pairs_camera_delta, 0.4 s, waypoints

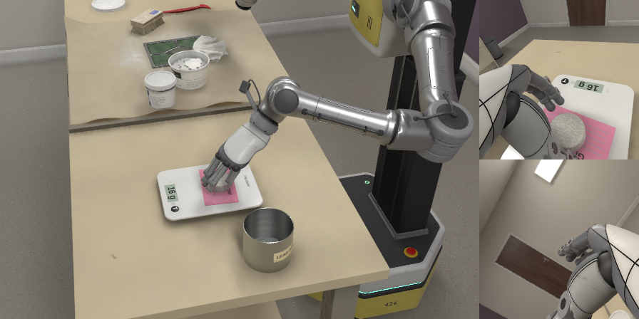R -124 -445 1570, -32 50 -81, -95 -21 24, 104, tips 9 -10 133, 25 112 135, 7 113 135, -11 113 131. L -43 33 1377, -31 60 73, 55 -51 66, 68, tips 12 -9 134, 26 -93 135, 7 -92 136, -11 -43 71. Camera 1830, 0 -79 -62

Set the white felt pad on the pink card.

R: position x=+0 y=+0 z=+0 rotation rx=-0.1 ry=+0.0 rz=+0.0 | L: position x=+50 y=-55 z=-47 rotation rx=+0.0 ry=+0.1 rz=+0.0 thumb thumb_x=+0 thumb_y=+1 thumb_z=+0 index index_x=+0 index_y=+0 index_z=+0 middle middle_x=+0 middle_y=+0 middle_z=+0 ring ring_x=+0 ring_y=+0 ring_z=+0
